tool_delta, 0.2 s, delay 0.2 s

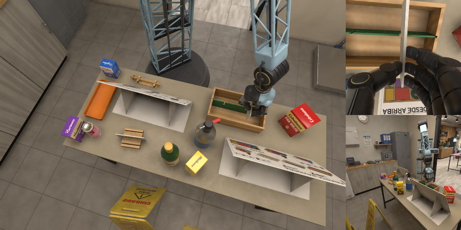R 334 838 380, 9 100 -3, 95 -10 -28, 0, tips 0 -12 175, 30 9 177, 0 9 178, -30 9 178. Camera 1003, -4 92 38, 100 4 0

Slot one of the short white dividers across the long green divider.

R498497520500500501500t500524487i500489495m500487494r500487494
